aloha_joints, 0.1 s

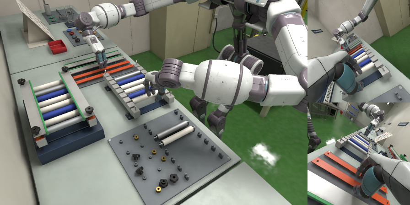R joints 71 55 -47 84 103 -81 -72, 706 -347 53, 1 4 -100, 0 100 4, 32, tips 22 32 153, 33 84 154, 9 85 154. L joints 88 56 -73 107 108 -58 -50, 629 133 108, 1 -13 -99, -1 99 -13, 26, tips 22 -35 153, 34 -82 155, 9 -81 155. Torso joints 483. Base. Camera 1034 774 723, -40 -64 -66, -85 53 0
[1.532, 0.974, -1.268, 1.869, 1.889, -1.015, -0.870, 0.22, 0.022, -0.035, 0.153, 0.034, -0.082, 0.155, 0.009, -0.081, 0.155, 1.237, 0.952, -0.812, 1.462, 1.806, -1.417, -1.263, 0.27, 0.022, 0.032, 0.153, 0.033, 0.084, 0.154, 0.009, 0.085, 0.154, 0.483, 0.000, 0.000, 0.000]

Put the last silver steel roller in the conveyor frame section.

[1.599, 1.010, -1.317, 1.865, 1.813, -1.136, -0.834, 0.22, 0.022, -0.035, 0.153, 0.034, -0.081, 0.155, 0.009, -0.081, 0.155, 1.234, 0.951, -0.813, 1.459, 1.806, -1.416, -1.265, 0.27, 0.022, 0.032, 0.153, 0.033, 0.084, 0.154, 0.009, 0.085, 0.154, 0.484, 0.000, 0.000, 0.000]
